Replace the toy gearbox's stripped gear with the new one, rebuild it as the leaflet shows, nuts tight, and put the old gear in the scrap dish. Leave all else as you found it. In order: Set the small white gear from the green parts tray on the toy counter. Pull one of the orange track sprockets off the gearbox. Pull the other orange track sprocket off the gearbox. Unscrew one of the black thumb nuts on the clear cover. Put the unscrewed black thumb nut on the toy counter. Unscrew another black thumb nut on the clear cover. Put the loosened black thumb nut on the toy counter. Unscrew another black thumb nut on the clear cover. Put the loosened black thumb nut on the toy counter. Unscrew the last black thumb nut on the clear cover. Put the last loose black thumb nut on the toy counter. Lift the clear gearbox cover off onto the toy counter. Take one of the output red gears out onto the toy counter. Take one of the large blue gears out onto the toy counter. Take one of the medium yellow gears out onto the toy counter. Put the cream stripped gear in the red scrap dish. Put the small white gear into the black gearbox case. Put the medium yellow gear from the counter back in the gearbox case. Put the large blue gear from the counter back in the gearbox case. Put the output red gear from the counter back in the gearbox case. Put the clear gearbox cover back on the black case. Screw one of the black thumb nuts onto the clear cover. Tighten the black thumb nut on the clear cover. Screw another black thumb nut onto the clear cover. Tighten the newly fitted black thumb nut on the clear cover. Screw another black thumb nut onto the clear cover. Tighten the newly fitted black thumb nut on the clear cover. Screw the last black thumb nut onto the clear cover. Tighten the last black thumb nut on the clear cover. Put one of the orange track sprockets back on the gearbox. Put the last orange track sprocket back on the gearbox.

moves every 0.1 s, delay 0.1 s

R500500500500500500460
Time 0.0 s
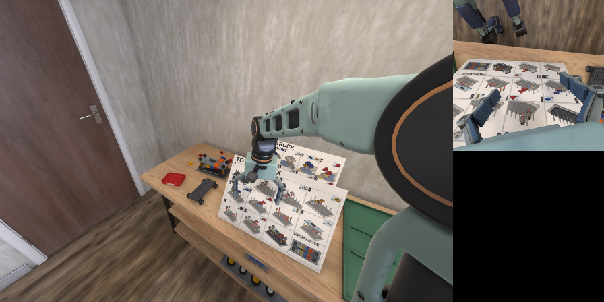C531 R523607346498600499403498524138e533507265 E514531

R502500498500500500460
R504499496500501500460
R509498493500502500460
R514498489500502500460
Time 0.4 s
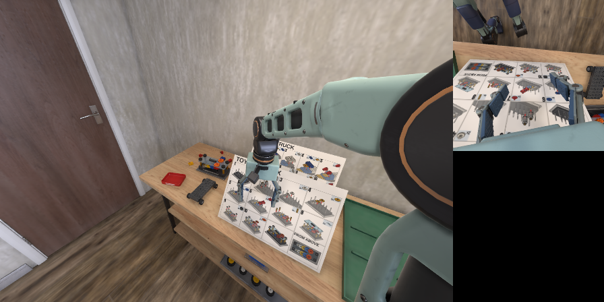C531 R524607345498600499403498525097e534507264 E514531

R520497484500503500460
R525495480500505500465
R530495477500505500500
R531495476499505500500
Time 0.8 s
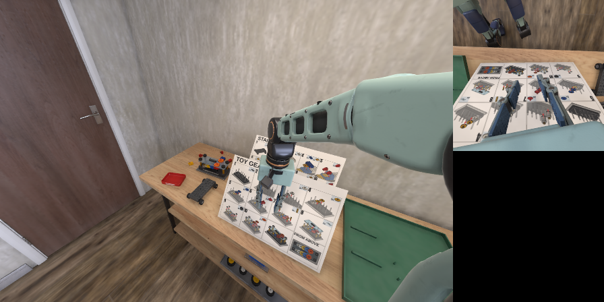C531 R534606337498600500405498531039e535506257 E514531

R532495476499506500500
R531496477500506499500
R531497477500505499500
R533498477499505500500
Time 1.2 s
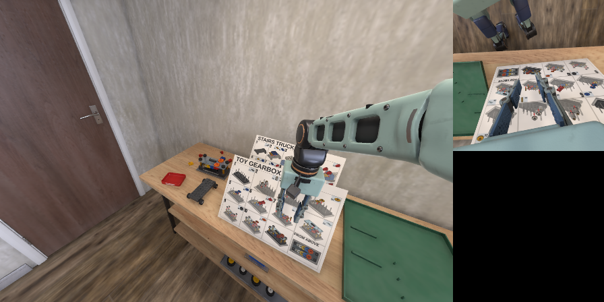C531 R548604326498600500408498539040e535505246 E514531

R534498477499505500500
R533498477499505499500
R534499476499505499500
R535500477499504499500
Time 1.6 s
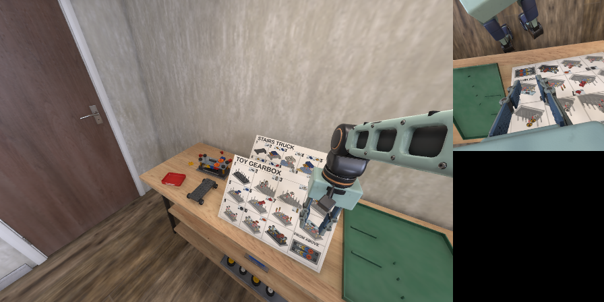C531 R562603316497600500411498546040e535505239 E514531

R535501478500504499500
R534502478500504499500
R534501478499504500500
R533500479499504500500
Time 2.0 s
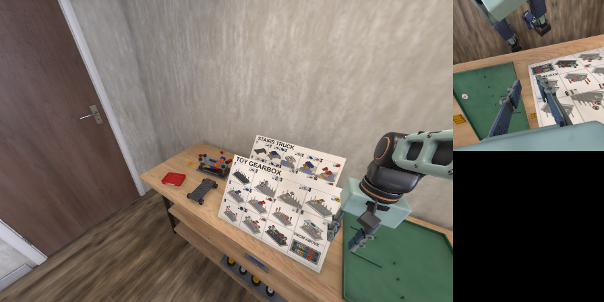C531 R578603306497600500414498551040e534505236 E514531

R534501478500504499500
R535502477500504499500
R536502477499504499500
R536503478499504499500
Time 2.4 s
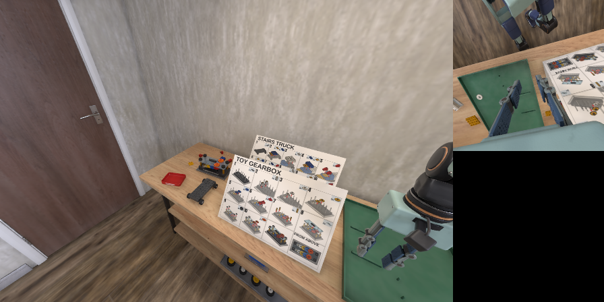C531 R593604295497600500418497556040e535505237 E514531

R535503480500504499500
R537503482500504499500
R538503484499504499500
R538503485499505499500
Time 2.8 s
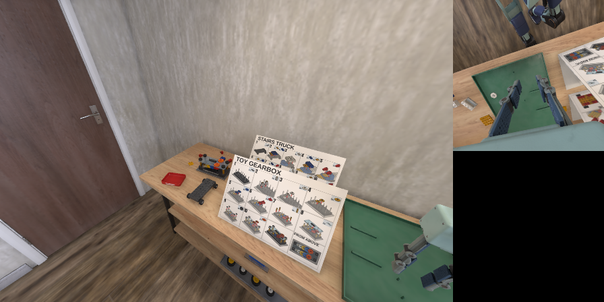C531 R609605287497600500421498561040e539505244 E514531

R538504486500505499500
R539505486500504499500
R538507488500504499500
R537509490500504499500
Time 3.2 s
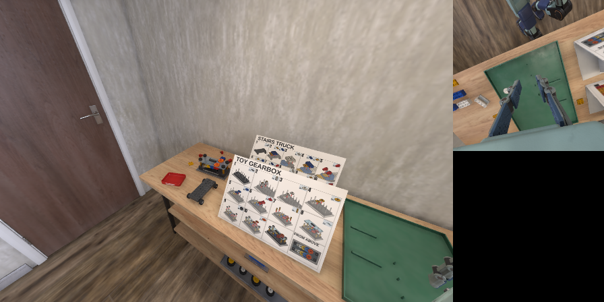C531 R626607280497600500425498567040e547506256 E514531

R537511490500505499500
R537513489500505499500
R535513489500504499500
R534513491500504499500
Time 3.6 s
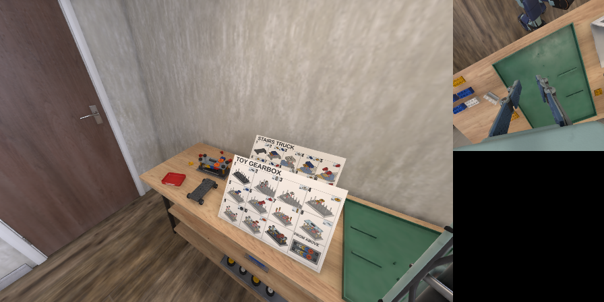C531 R642612275497600501430498572040e560511267 E514531

R530512493500503499500
R524510495500503499500
R516507497
R510505498500501499500
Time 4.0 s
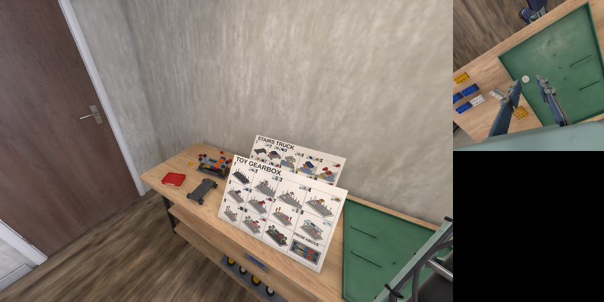C531 R654617272497600501434498575040e573518273 E514531

R506503499
hold
hold
hold
hold
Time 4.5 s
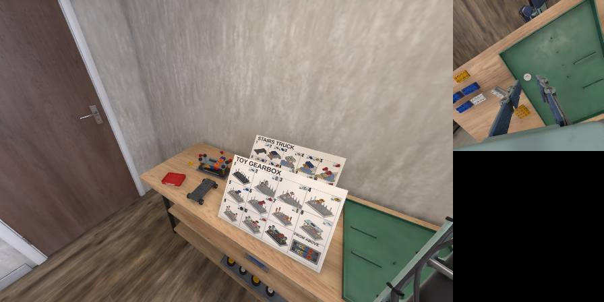C531 R656618272498600501434498575040e575519273 E514531

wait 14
R500501500500502500490
R501502500500504500500
R502504500500506500500
R503505500500509500500
